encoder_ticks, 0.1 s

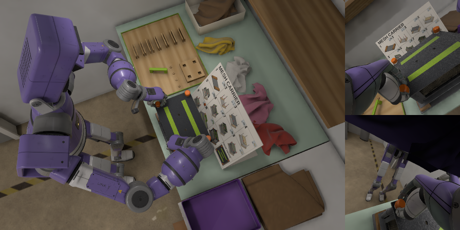R joints 78 29 -68 72 100 -102 -108, 434 -119 191, 0 0 -100, -87 50 1, 19, tips 15 29 124, 23 63 126, 6 63 125, -10 40 65. L joints 40 35 -55 135 5 -108 74, 364 109 190, 0 0 -100, -96 -26 0, 18, tips 16 -30 124, 24 -62 125, 6 -64 125, -10 -40 63. Torso joints 504. Base. Camera 454 -413 1414, -2 35 -94, 100 -8 -5
2930,2374,1269,2865,3186,888,819,19,15,29,124,23,63,126,6,63,125,-10,40,65,2504,2444,1424,3586,2104,822,2893,18,16,-30,124,24,-62,125,6,-64,125,-10,-40,63,504,0,0,2048

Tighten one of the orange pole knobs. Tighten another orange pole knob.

2893,2450,1301,2952,3207,1020,1019,3,17,46,119,22,53,123,5,55,122,-10,40,62,2527,2551,1421,3605,2227,1014,2749,3,16,-46,120,23,-55,124,5,-55,122,-10,-40,61,504,0,0,2048
